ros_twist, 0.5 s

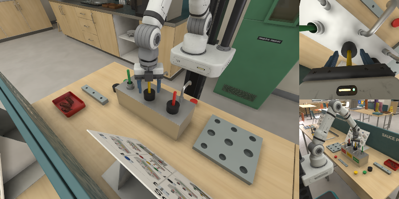R 555 30 173, 0 0 -100, -64 77 0, 68. Base. Camera 903 322 556, -55 -46 -70, -63 78 -2

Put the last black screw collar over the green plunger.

twist: {linear: {x: -0.003, y: -0.031, z: 0.162}, angular: {x: 0.00, y: 0.00, z: 0.48}}
gripper: {position: 0.072}
cmd_vel: {linear: {x: 0.000, y: 0.000}, angular: {z: 0.000}}
